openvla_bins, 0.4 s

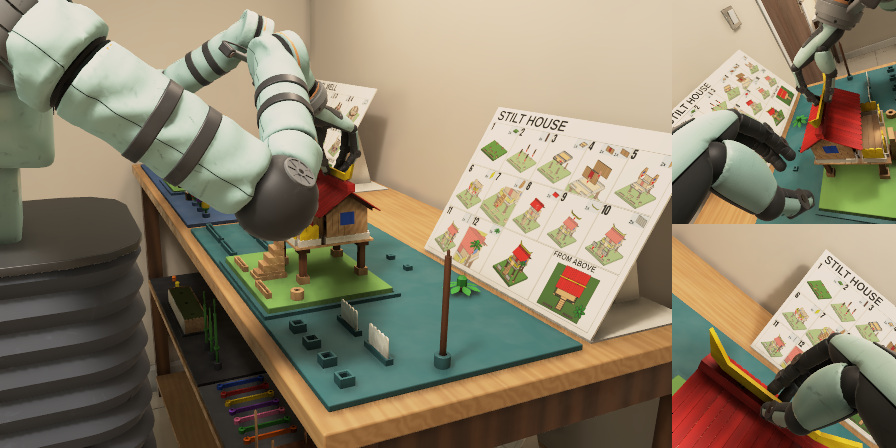R -5 -90 1008, -4 88 47, 91 -16 38, 7, tips 13 29 104, 18 49 105, 4 49 105. L -88 -181 1140, -6 100 -3, -88 -4 47, 30, tips 12 -18 105, 18 -61 105, 4 -60 106. Base. Camera 388, 0 -96 -28

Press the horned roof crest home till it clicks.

128 128 127 127 128 127 46 128 127 128 128 130 128 128 129 128 128 128 128 128 128 128 95 128 128 128 128 128 128 128 128 128 128 128 128
